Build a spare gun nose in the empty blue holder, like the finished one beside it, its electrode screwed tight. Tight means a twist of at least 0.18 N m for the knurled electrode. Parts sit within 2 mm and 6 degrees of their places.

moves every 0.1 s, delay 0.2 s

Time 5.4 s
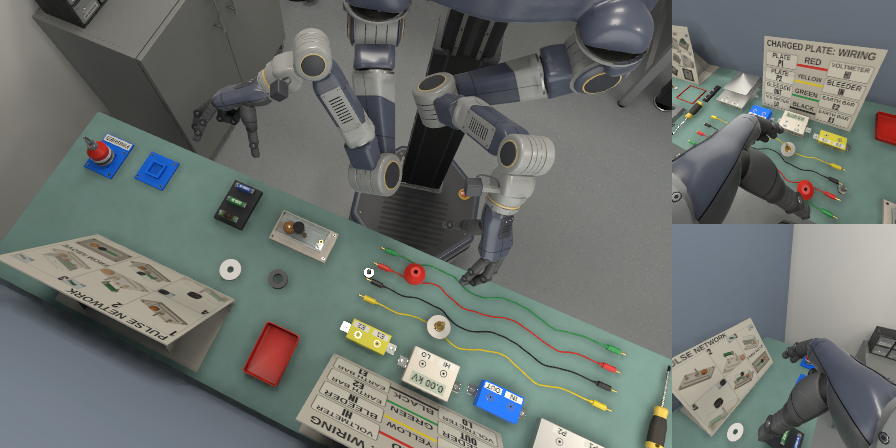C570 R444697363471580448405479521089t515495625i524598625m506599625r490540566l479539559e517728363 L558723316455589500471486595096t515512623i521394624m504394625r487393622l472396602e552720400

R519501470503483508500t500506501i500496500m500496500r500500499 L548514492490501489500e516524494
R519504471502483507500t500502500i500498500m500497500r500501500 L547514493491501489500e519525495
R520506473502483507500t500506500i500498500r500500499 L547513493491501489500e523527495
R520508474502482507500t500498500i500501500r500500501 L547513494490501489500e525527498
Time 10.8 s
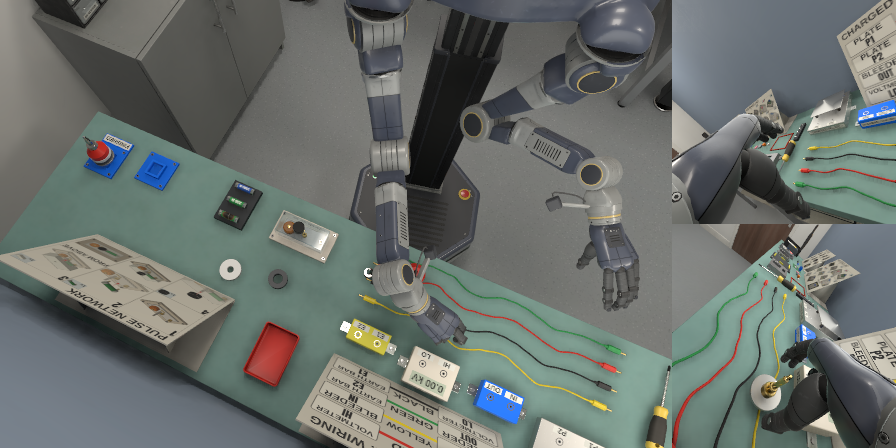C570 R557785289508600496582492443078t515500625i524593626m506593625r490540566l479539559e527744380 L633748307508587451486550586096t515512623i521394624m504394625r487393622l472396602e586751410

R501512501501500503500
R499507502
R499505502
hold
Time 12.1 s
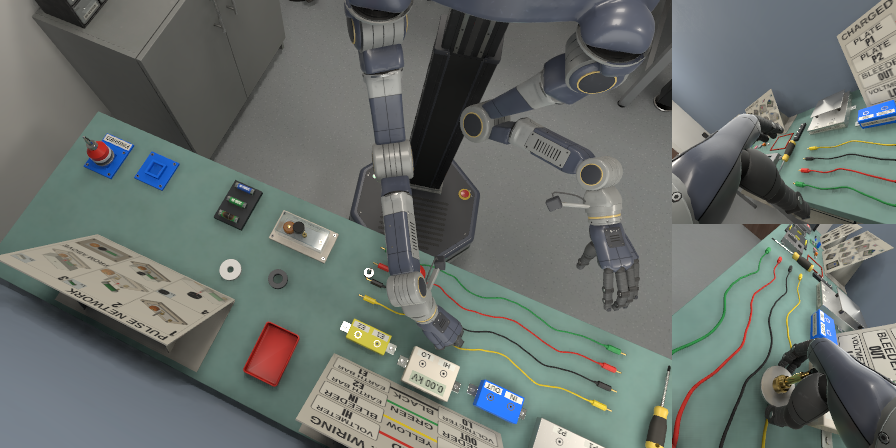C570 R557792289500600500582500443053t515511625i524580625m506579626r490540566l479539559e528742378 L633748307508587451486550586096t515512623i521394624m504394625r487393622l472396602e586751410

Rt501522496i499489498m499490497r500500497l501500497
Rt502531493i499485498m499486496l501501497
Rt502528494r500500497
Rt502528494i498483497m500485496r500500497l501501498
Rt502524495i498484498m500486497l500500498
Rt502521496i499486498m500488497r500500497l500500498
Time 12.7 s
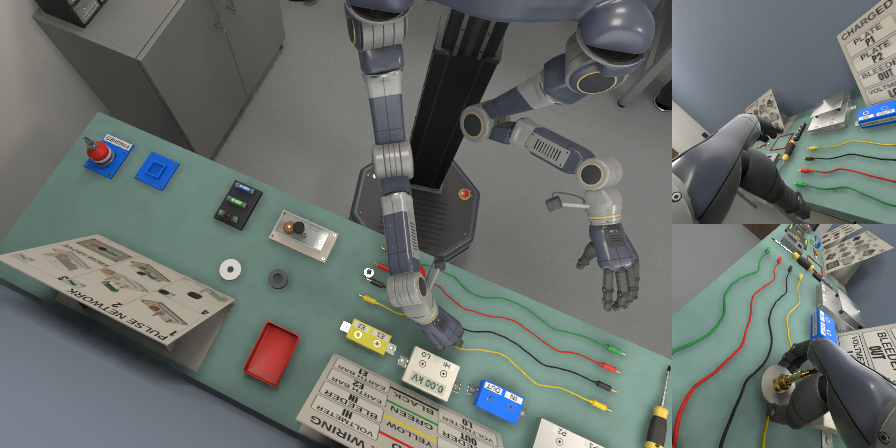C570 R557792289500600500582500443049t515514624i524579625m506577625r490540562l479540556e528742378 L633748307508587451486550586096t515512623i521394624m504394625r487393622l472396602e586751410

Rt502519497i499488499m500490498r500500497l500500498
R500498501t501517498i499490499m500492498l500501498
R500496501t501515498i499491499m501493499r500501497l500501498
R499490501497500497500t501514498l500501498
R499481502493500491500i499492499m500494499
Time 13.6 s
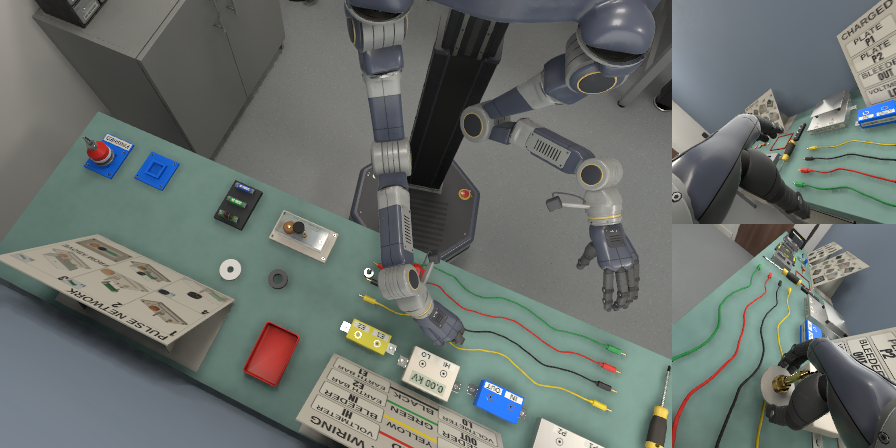C570 R557782289514598490581483443050t515513624i524578625m506576625r490541557l478542551e528746383 L633749307507587451486550586096t515512623i521394624m504394625r487393622l472396602e586751409

R498478502493500490500t501517498
R499490501m500493498r499501500
hold
hold
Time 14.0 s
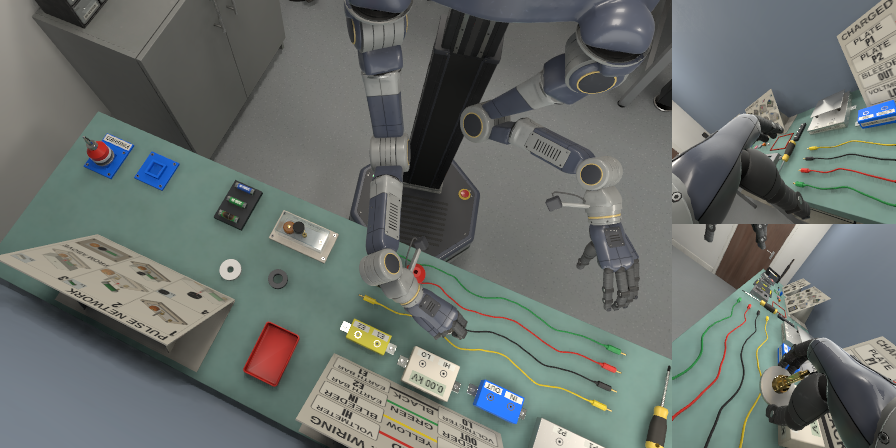C570 R557771289531593478576462447049t515513624i524578625m506576625r490543556l478542551e527748386 L633748307508587451486550586096t515512623i521394624m504394625r487393622l472396602e586751409

hold
R488496507500503499500
R474493512500506499500
R462492518500509499500
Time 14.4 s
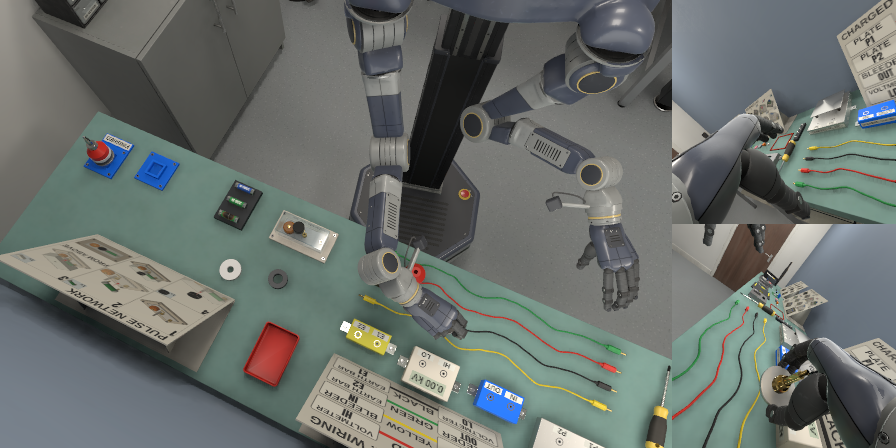C570 R556770289531593478576462447049t515513624i524578625m506576625r490543556l478542551e526749387 L633749306508587451486550586096t515512623i521394624m504394625r487393622l472396602e586751409

R455491522499511499500
R452492523499512499500
R452492524499512498500
R453493524498512498500
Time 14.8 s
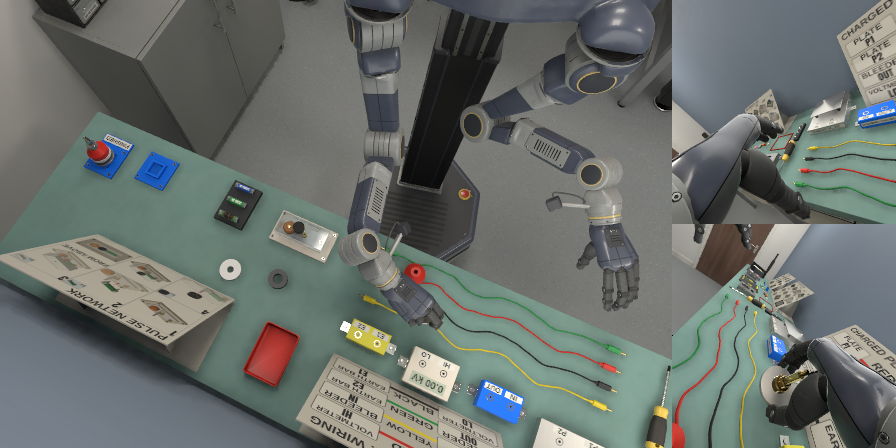C570 R539767297529592473566460436049t515513624i524578625m506576625r490543556l478542551e522754397 L633748307507587451486550586096t515512623i521394624m504394625r487393622l472396602e586751409

R453495525498512498500
R452496525498512498500
R453496525498512498500
R454496526498511499500
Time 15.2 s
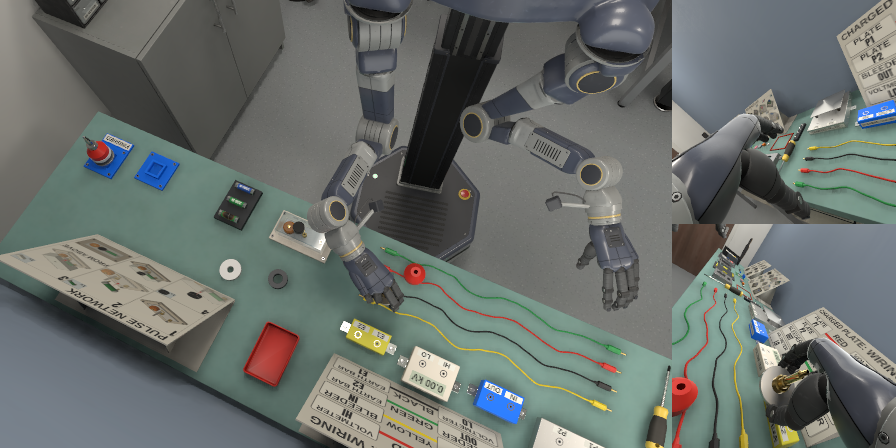C570 R521765306526590466554457428049t515513624i524578625m506576625r490543556l478542551e520757405 L633748307508587451486550586096t515512623i521394624m504394625r487393622l472396602e586751409

R454497526498511499500
R453498526497512499500
R454499527497512499500
R454499527498512499500
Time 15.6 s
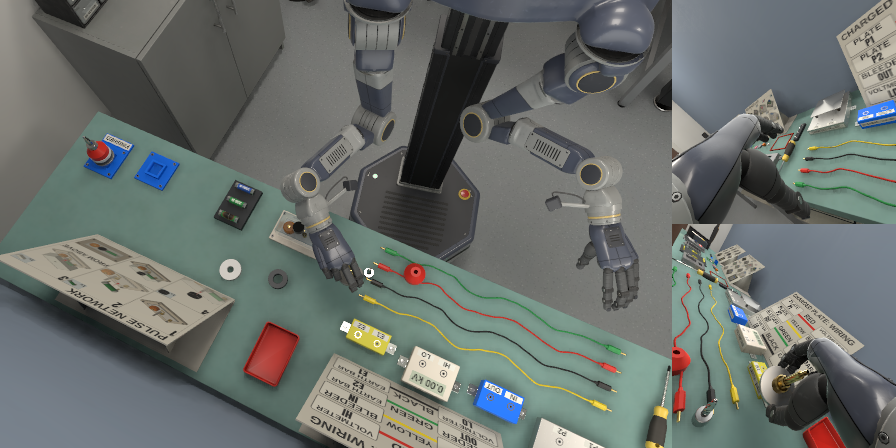C570 R497763318521588457538453420049t515513624i524578625m506576625r490543556l478542551e518758415 L633748307508587451486550586096t515512623i521394624m504394625r487393622l472396602e586751409

R455500527498512499500
R455500527498512500500
R455501528499512500500
R455502528500512500500
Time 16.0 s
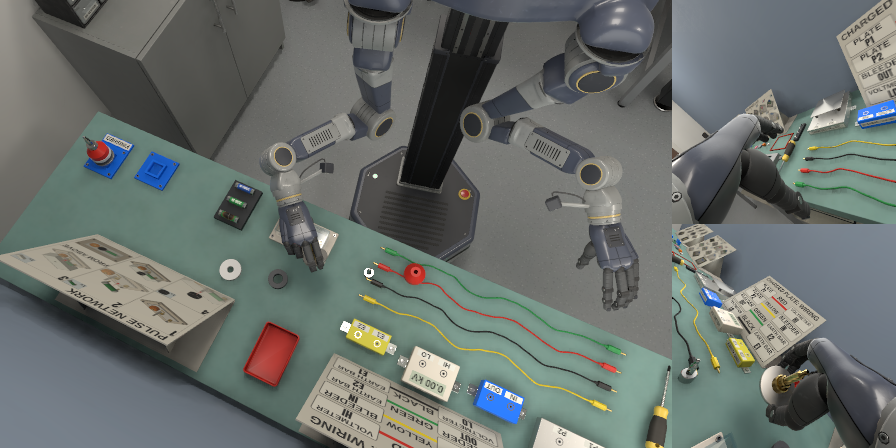C570 R477763329514586451522449417049t515513624i524578625m506576625r490543556l478542551e518759418 L633748307508587451486550586096t515512623i521394624m504394625r487393622l472396602e586751409

R455502527500513500500e497498487
R456502528501513500500
R457502528501512501500
R456503528502512501500
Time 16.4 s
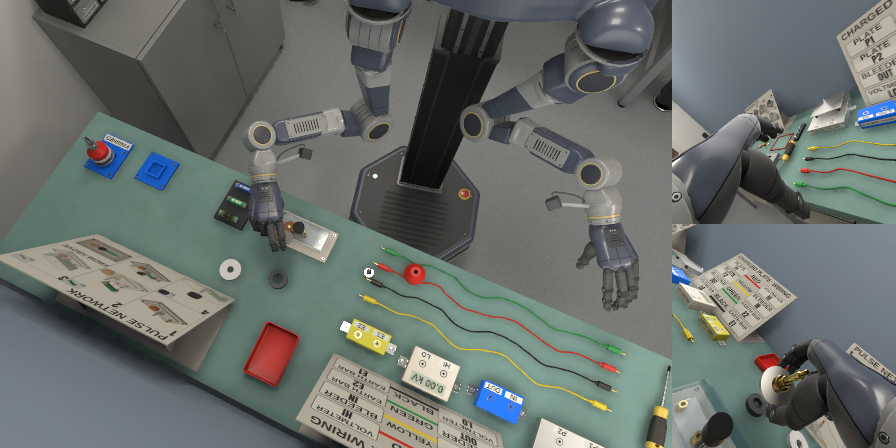C570 R456764341504586448505448415049t515513624i524578625m506576625r490543556l478542551e516758413 L633748307508587451486550586096t515512623i521394624m504394625r487393622l472396602e586751409

R456504528503512500500
R456504528504513500500
R457504528504513500500
R457504528505513499500
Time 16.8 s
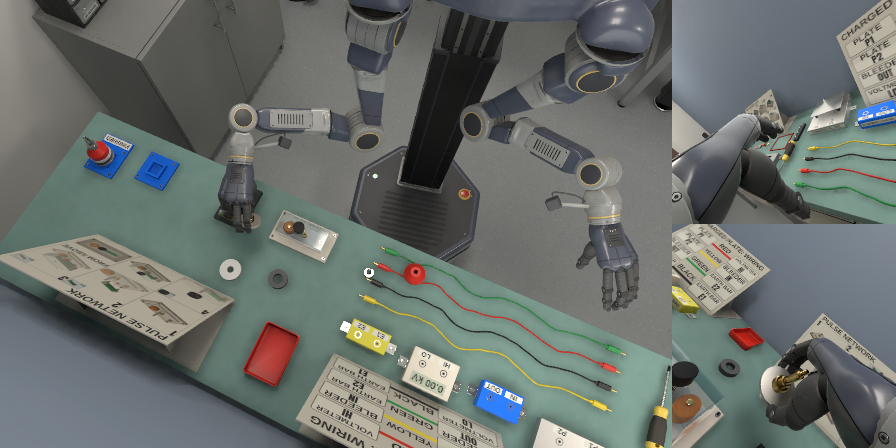C570 R436766353495587451490451413049t515513624i524578625m506576625r490543556l478542551e509756405 L632748307508587451486550586096t515512623i521394624m504394625r487393622l472396602e586751409

R457505528506512499500
R458505528507512499500
R458505528508513498500
R458506528508513497500e469486490
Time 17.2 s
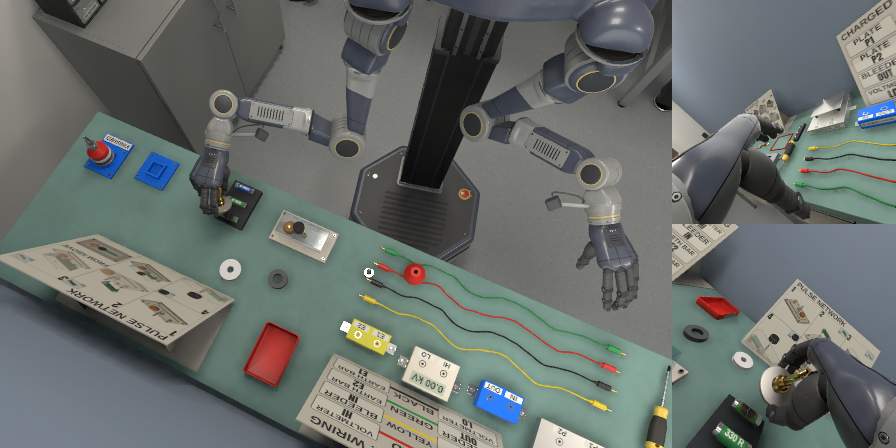C570 R417769365488591460473458413049t515513624i524578625m506576625r490543556l478542551e497752399 L632748307508587451486550586096t515512623i521394624m504394625r487393622l472396602e586751409

R458506527509513497500
R459506527510513496500
R459507527510512495500
R460508527510512495500
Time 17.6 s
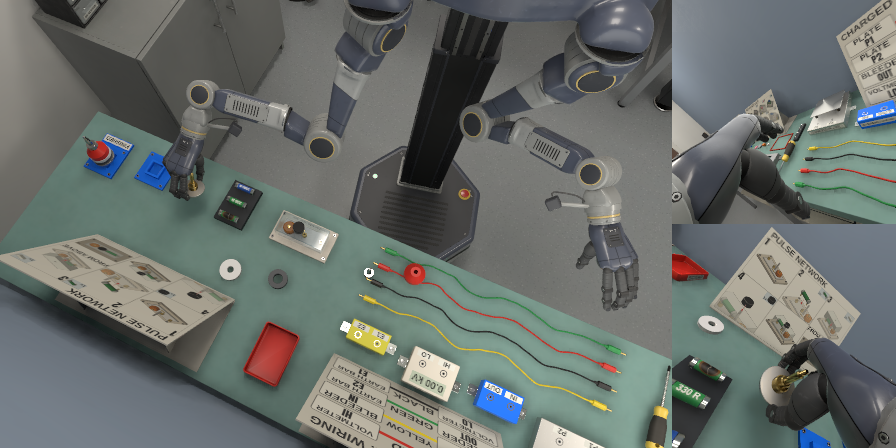C570 R398773378487596474454471416049t515513624i524578625m506576625r490543556l478542551e483746396 L632748307508587451487550586096t515512623i521394624m504394625r487393622l472396602e586751409

R461508527510512494500
R463508525509511494500
R466508522508510494500
R473507517507509495500t502516499
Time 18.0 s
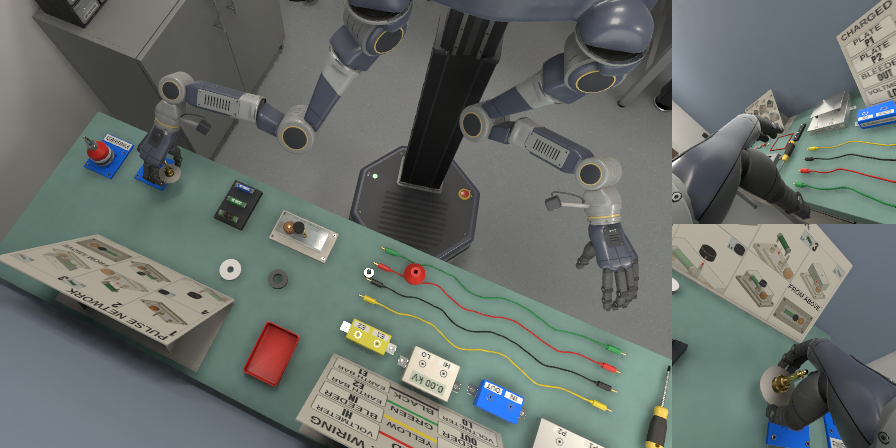C570 R380777390494599490438488422049t515513624i524578625m506576625r490543556l478542551e468737399 L632748307508587451487550586096t515512623i521394624m504394625r487393622l472396602e586751409

R480505512506507496500
R490503506
hold
hold
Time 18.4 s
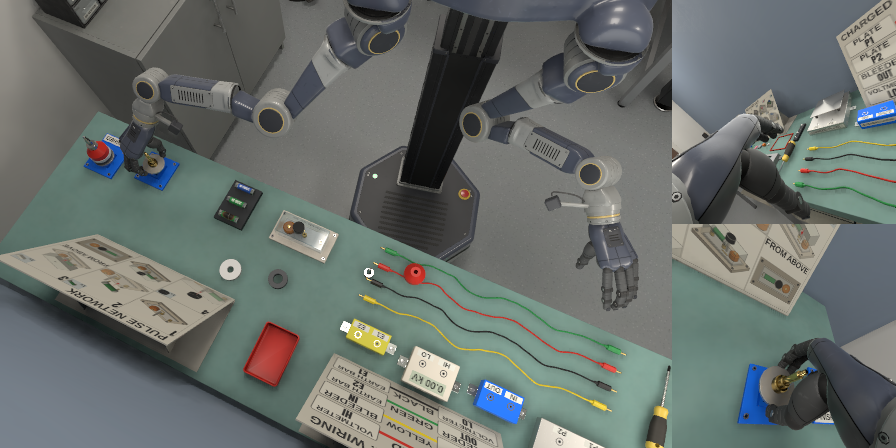C570 R369781397501600500429501429049t515512625i524578625m506576625r490543556l478542551e460730404 L632748307508587451487550586096t515512623i521394624m504394625r487393622l472396602e586751409

R502498500
R501499501
R498504502500501501500
R496509503
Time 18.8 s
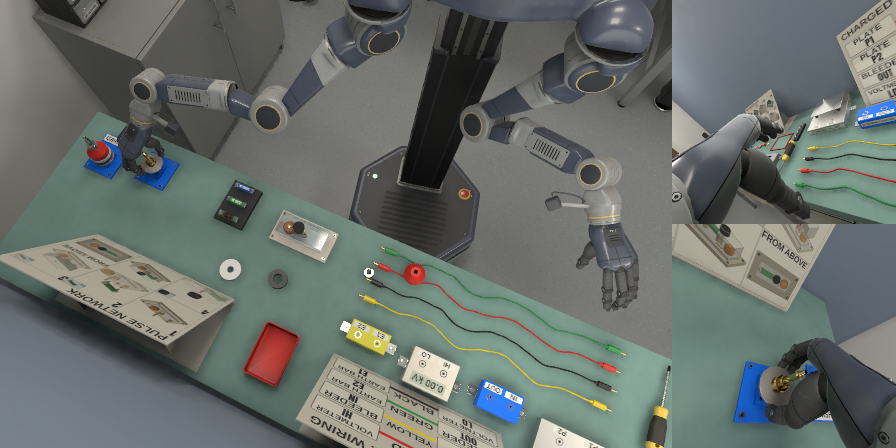C570 R369781397501600500429501429049t516512625i524578625m506576625r490543556l478542551e460730404 L632748307508587451486550586096t515512623i521394624m504394625r487393622l472396602e586751409

R498510502500500501500
R500508501
R501506501t500517498m501494499
R502504501
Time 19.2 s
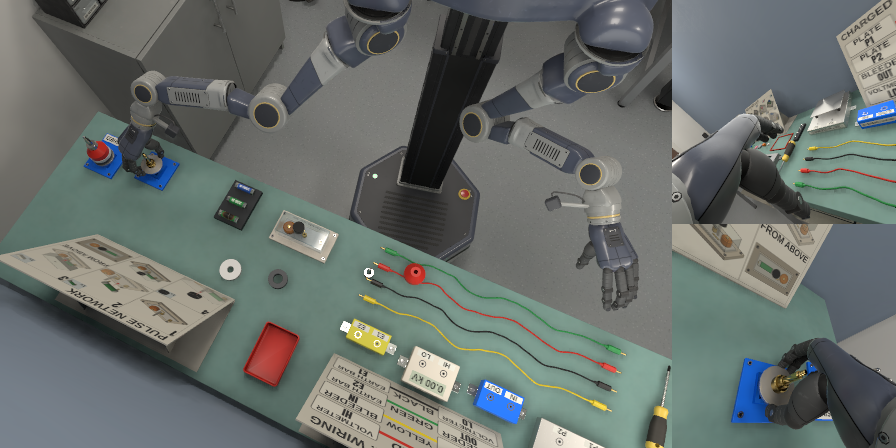C570 R367785398500600500429500430049t516512625i524578625m506576625r490543556l478542551e459730405 L632748307508587451487550586096t515512623i521394624m504394625r487393622l472396602e586751409

R501503501
R501503501
Rt501515498
hold
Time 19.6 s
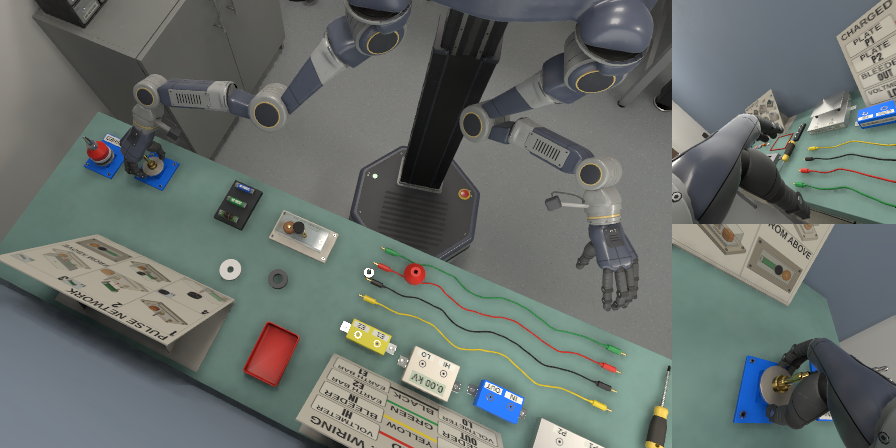C570 R367787398499600500429500430050t515513625i524578625m507576625r490543556l478542551e459730406 L632748307508587451486550586096t515512623i521394624m504394625r487393622l472396602e586751409

hold
R502502501500507500500
R503501501500514500500
R503501501500517500500t502516498
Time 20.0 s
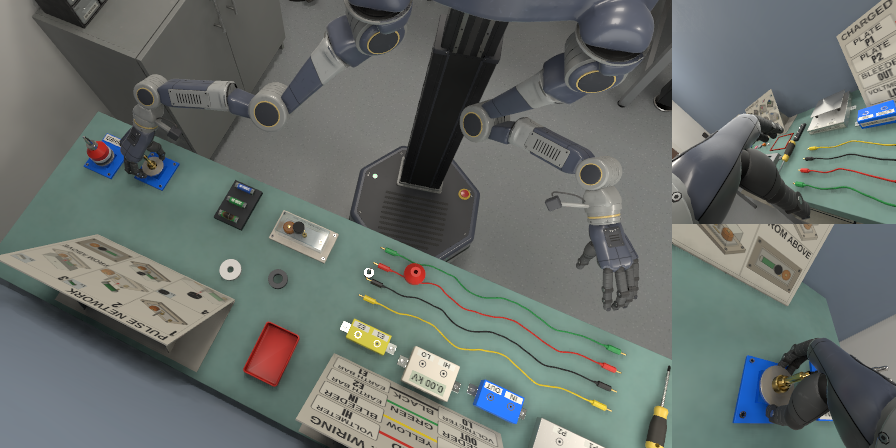C570 R367787398499600500426499433050t515513625i524578625m507576625r490543556l478542551e460731405 L632748307508587451486550586096t515512623i521394624m504394625r487393622l472396602e586751409

R503501500500518500500
R502501501500518500500e511506487
R502501501500516500500
R502501500500510500500
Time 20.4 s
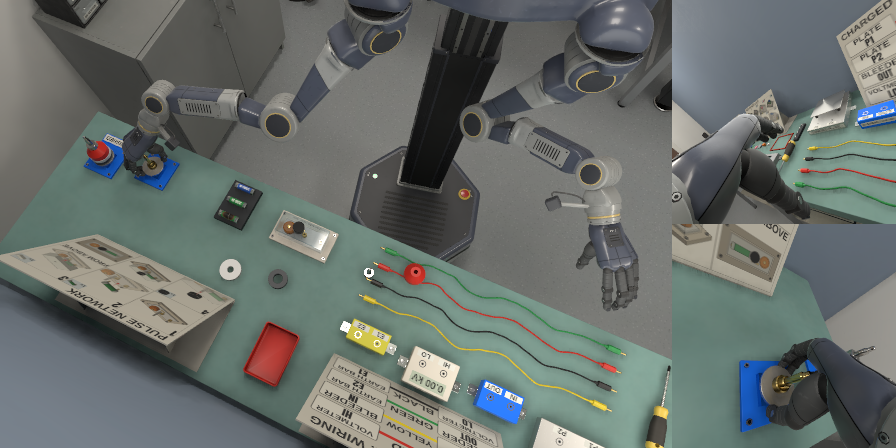C570 R368787398499600500411499454049t515513624i524578625m507576625r490543556l478542551e466735400 L632748307508587451486550586096t515512623i521394624m504394625r487393622l472396602e586751409

hold
hold
R502501501500507499500
R503501501500515500500
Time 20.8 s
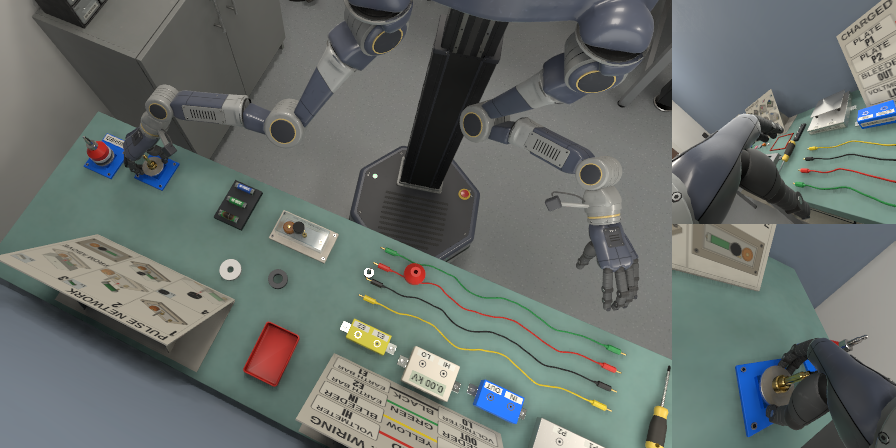C570 R368787398499600500407499462049t515513624i524578625m507576625r490543556l478542551e467736398 L632748307508587451486550586096t515512623i521394624m504394625r487393622l472396602e586751409

R503501500500517500500
R503501500500517500500
R502501500500518500500t503515498i498491499
R502500501500517500500
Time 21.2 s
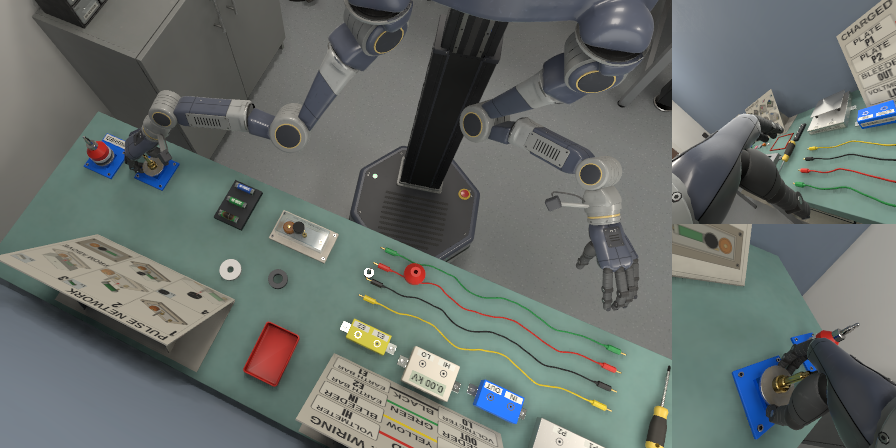C570 R368787398499600500401499485049t515513624i524578625m507576625r490543556l478542551e471737395 L632748307508587451486550586096t515512623i521394624m504394625r487393622l472396602e586751409

R502500501500510500500
hold
Rt501517498
hold
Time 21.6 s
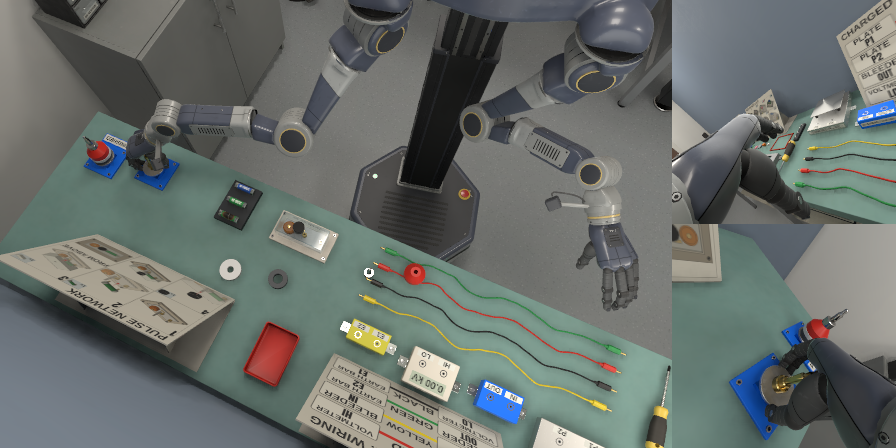C570 R368787398499600500400499500050t516512624i523578625m507576625r490543556l478542551e472737393 L632748307508587451486550586096t515512623i521394624m504394625r487393622l472396602e586751409

R501500501500501500500
R501500501500505500500
R502500500500509500500
R502500500500511500500
R501499500500511500500
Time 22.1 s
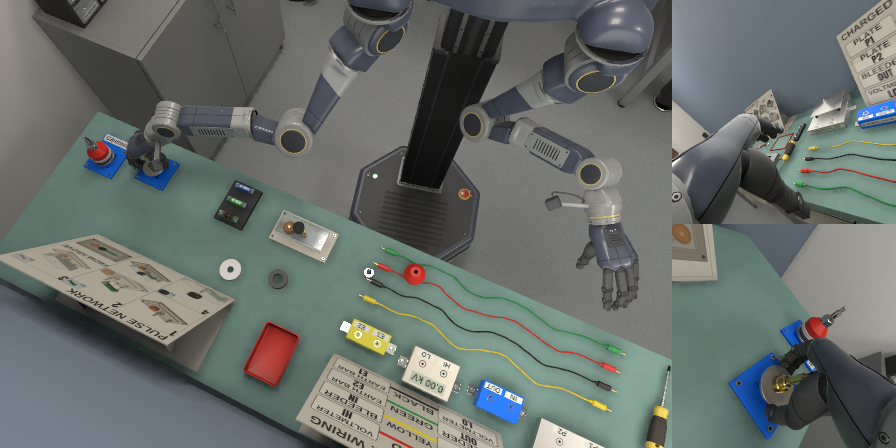C570 R369788398499600500400499507050t516513624i523578625m507576625r490543556l478542551e473737393 L632748307508587451486550586096t515512623i521394624m504394625r487393622l472396602e586751409

R501498500500507500500
hold
hold
hold
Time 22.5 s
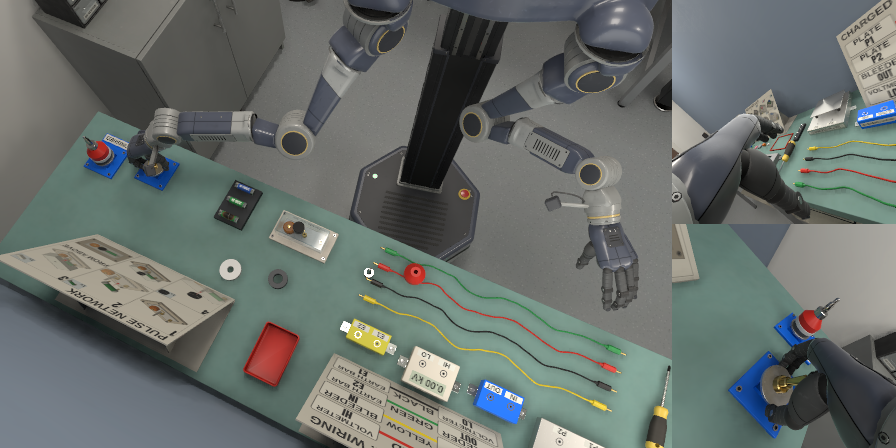C570 R369788398500600500402500518050t516513624i523578625m507576625r490543556l478542551e473737392 L632748307508587451487550586096t515512623i521394624m504394625r487393622l472396602e586751409

R501499501
R502499501
Rt500516498i500491499m499493498
hold
